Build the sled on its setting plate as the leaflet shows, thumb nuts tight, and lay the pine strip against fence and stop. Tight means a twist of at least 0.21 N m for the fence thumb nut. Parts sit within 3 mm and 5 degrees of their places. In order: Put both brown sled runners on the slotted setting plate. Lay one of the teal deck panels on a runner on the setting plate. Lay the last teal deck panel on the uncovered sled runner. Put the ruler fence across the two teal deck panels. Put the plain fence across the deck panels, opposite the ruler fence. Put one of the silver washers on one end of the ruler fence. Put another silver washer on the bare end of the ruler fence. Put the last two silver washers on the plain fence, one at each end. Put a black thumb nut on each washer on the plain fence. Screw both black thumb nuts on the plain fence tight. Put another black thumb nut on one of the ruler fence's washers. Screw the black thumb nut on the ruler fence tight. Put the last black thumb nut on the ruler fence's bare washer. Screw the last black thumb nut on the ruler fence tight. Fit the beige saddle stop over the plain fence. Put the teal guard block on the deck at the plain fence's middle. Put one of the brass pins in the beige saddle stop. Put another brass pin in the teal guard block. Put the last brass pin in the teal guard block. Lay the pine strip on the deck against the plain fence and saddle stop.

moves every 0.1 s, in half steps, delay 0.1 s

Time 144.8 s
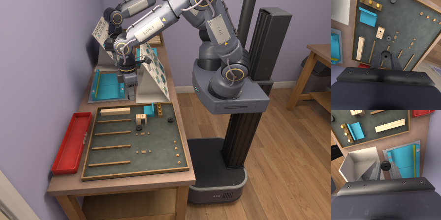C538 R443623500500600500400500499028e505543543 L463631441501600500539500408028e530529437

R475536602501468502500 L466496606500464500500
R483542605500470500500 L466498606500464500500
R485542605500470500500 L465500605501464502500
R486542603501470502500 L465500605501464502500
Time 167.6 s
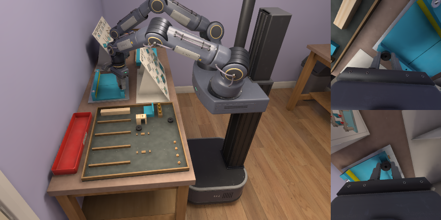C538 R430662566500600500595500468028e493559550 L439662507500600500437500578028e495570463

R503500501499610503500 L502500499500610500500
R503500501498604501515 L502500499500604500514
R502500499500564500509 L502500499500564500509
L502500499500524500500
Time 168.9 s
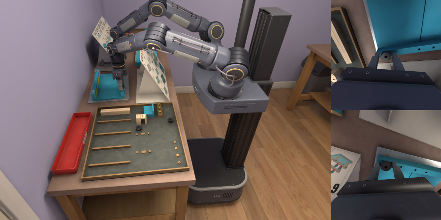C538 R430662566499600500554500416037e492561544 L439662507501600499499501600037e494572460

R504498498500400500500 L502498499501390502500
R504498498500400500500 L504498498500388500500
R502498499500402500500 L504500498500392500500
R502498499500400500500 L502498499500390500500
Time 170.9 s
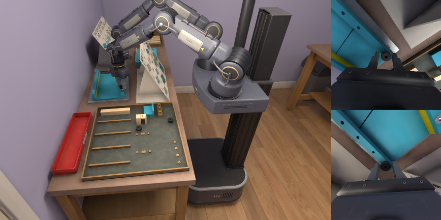C538 R430662566499600500408499540037e495560574 L439662507501600500583499445037e503564483

R502498499500402500500 L502498499500390500500
R502498499503400501500 L502498499500388500500
R502498499503398501500 L502498499500390500500
R504498498500402500500 L503500496500392500500
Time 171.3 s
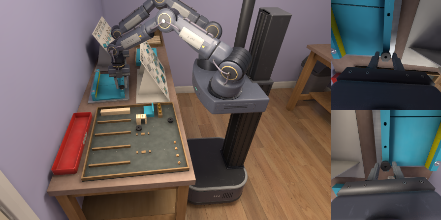C538 R430662566499600500406500467037e496562579 L439662507500600500597500523037e506565488

R502498499500410500500 L502498499500400500500
R501498497500442500500 L504498498500438500500
L504498498500476500500
hold
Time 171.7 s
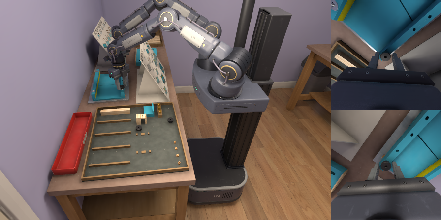C538 R430662566500600500442500418037e496564583 L439662507500600500562500579037e507566492

R504498498500500500483 L501498497500500500483
hold
hold
hold
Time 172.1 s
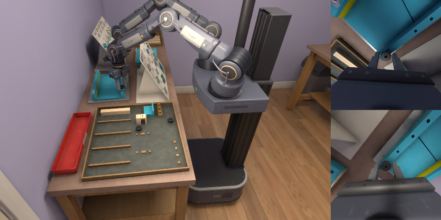C538 R430662566500600500443500418032e496564583 L439662507501600500560500580032e507566492

hold
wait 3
R502498499500542500500 L502500499500546500500
R502498499500584500500 L502500499500592500500
R501498497501598502500 L504500498501608502500
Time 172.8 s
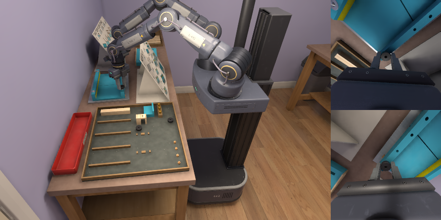C538 R430662566500600500433500425028e496564582 L439662507501600499570500571028e507566492

R501498497501600502500 L504500498503610501500
R501498497500598500500 L502500499502608499500
R502498499498598501500 L502500499500608500500
R502498499499600503500 L502500499501610502500
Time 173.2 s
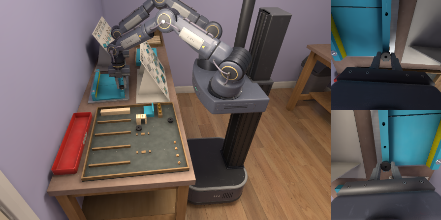C538 R430662566500600500401500489028e495561577 L439662507501600500600499498028e505565486

R502498499501600502500 L502500499503610501500
R502498499501602502500 L502500499502612499500
R502498499501598502500 L502500499500608500500
R502498499499598503500 L502500499500608500500
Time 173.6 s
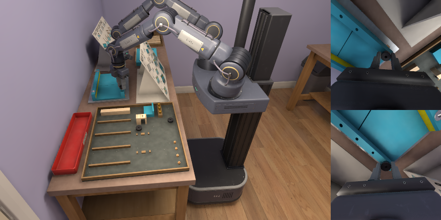C538 R430662566500600500420500560028e495559572 L440662507500600500566499425028e503564481

R502498499499600503500e495496467 L502500499502610499500
R502498499500600500500 L502500499502610499500
R502498499500598500500 L502500499502608499500
R502498499500600500500 L502500499502610499500
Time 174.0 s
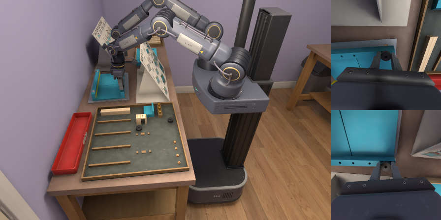C538 R430663566500600500482500598028e494558566 L439662507500600499490499400028e501565476

R502498499500600500500 L502500499502610499500
R502498499501600502500 L502500499502610499500
R502498499501600502500 L502500499502612499500
R502498499500598500500 L502500499502608499500
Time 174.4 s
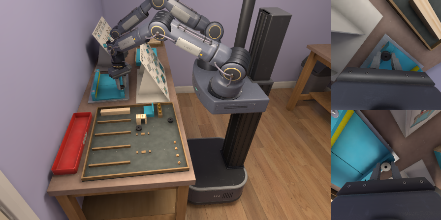C538 R430663566500600500555500584028e494558560 L439662507500600499420500440028e499566471

R502498499500598500500 L504500498502608499500
R502498499501598502500 L504500498500608500500
R502498499501600502500 L504500498500610500500
R502498499501600502500 L504500498499610498500
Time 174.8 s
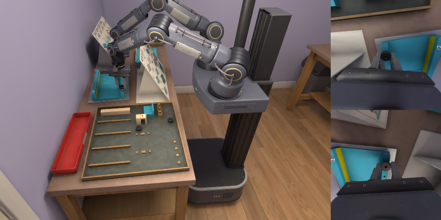C538 R430663566500600500597500525028e493558553 L439662507500600500402500517028e497568466

R502498499499600503500 L504500498500610500500
R502498499499598503500 L504500498500608500500
R502498499501600502500 L504500498500610500500
R502498499501600502500 L502500499500610500500
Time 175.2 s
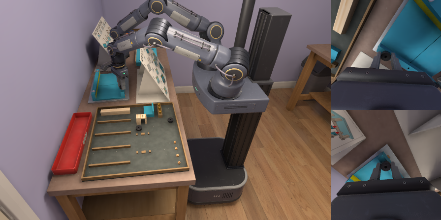C538 R430663566500600500588500453028e493559548 L439662507500600500445500584028e495570462

R502498499501592502514 L502500499500602500514
R502498499501558502509 L502500499500564500509
L502500499500524500500
hold
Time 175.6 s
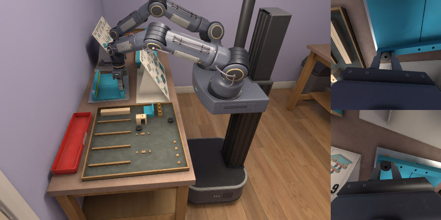C538 R430663566500600500544501410029e492561542 L439662507500600500511500599028e494573459

R502498499500500500500
R502498499
hold
hold
